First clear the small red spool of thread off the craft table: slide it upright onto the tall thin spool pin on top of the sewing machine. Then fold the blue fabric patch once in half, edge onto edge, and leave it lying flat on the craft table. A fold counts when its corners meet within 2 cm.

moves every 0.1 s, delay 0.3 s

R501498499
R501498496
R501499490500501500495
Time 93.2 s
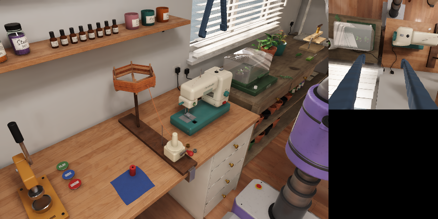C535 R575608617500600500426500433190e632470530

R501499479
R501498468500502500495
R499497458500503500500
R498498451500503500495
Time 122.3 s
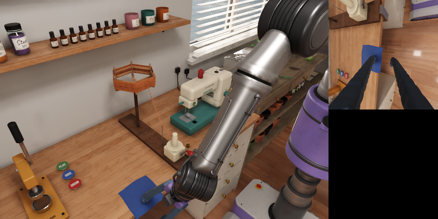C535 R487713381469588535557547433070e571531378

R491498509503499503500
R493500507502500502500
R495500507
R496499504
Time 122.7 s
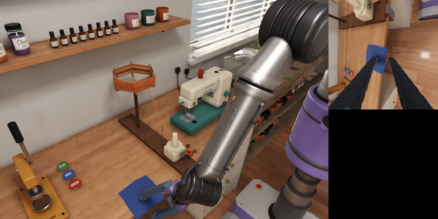C535 R483712386463583541556555438058e571534376

R498498503
R499497502
R501495499
R502493498
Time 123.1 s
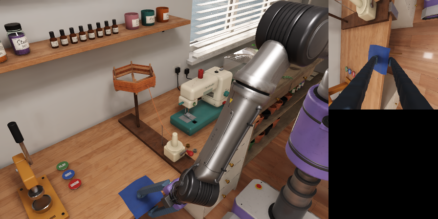C535 R480713388462582543555557439058e570536377

R502493498
R502493499
R501492499
R500492499
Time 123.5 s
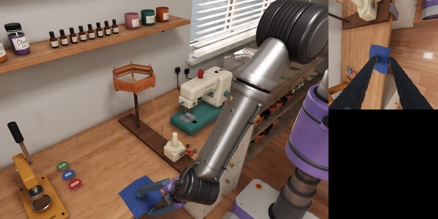C535 R480711388462582543555557439058e570535377

R500493500
R500495501
hold
hold
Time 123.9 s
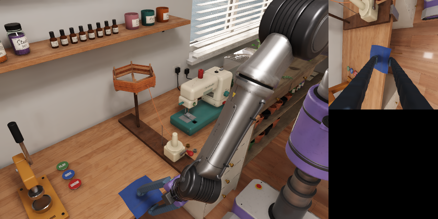C535 R481708388462582543555557439058e571532377

hold
hold
R500498499500500500480
R501497499500500500460
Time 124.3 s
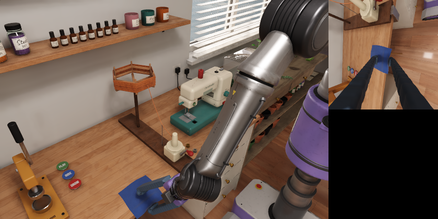C535 R480707388462582543555557439058e571531377

hold
hold
hold
R500499500500500500482
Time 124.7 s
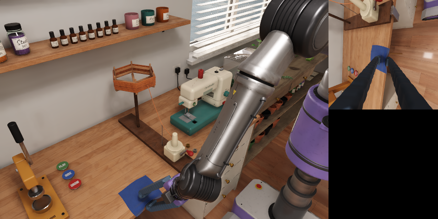C535 R481707388462582543555557439018e572531377

hold
hold
hold
hold
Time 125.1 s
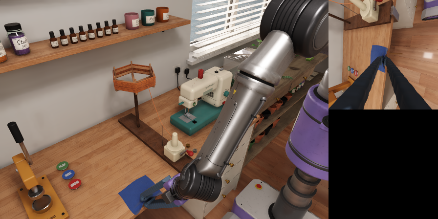C535 R481707388462582543555557439002e572531377

hold
R500494500497500498500
R500489501493500495500
R499485504490500491500
R497484506488500489500
R494485506486500488500
